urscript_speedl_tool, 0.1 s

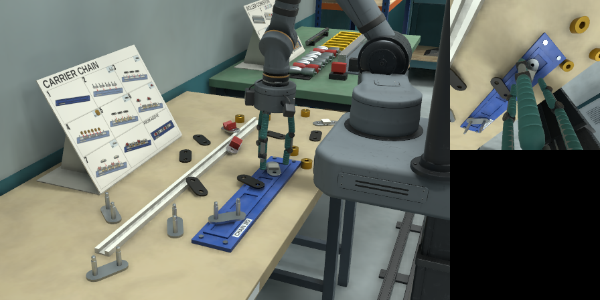R 114 574 1314, -3 100 1, 49 1 87, 65. Base. Camera 1471, 0 39 92, 100 0 0

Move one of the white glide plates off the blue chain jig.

speedl(in_tool([0.002, 0.022, 0.049, 0.00, 0.00, 0.00]), a=5)
rq_move(126)
set_base([0.000, 0.000, 0.00])
